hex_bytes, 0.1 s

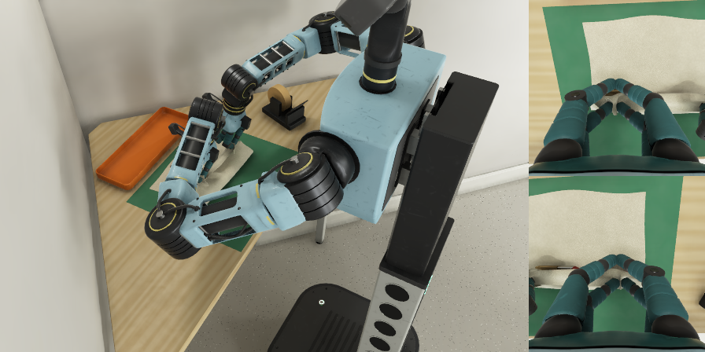R -105 977 1065, -20 97 11, 50 0 87, 0, tips 19 -6 132, 19 5 133, -19 13 129, -19 -3 128. L -177 975 944, -20 97 12, 50 0 86, 0, tips 19 4 131, 19 -8 132, -19 -11 129, -19 6 129. Base. Camera 1884, 0 72 69, 100 0 0

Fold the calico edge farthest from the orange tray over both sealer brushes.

820813836800800800FFF8007E980780082780E8008008008007EB80981E7F083A800800800FF980081D8068007EA809800800800800814807800800800
